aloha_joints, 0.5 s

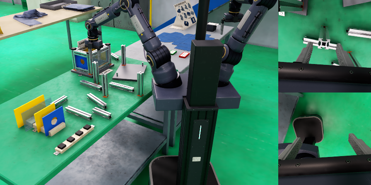R joints -14 -6 -12 105 -22 82 5, 333 -295 351, 0 0 -100, 0 -100 0, 110. L joints 23 26 -39 82 6 61 -88, 339 592 193, 0 -1 -100, -48 -88 1, 54. Torso joints 595. Base. Camera -1400 380 888, 87 -4 -49, -5 -100 0
[0.403, 0.456, -0.681, 1.426, 0.112, 1.058, -1.529, 0.49, -0.251, -0.108, -0.216, 1.841, -0.375, 1.432, 0.094, 1.00, 0.595, 0.000, 0.000, 0.000]

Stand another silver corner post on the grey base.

[0.418, 0.468, -0.675, 1.443, 0.115, 1.025, -1.546, 0.49, -0.251, -0.108, -0.216, 1.841, -0.376, 1.432, 0.095, 1.00, 0.595, 0.000, 0.000, 0.000]
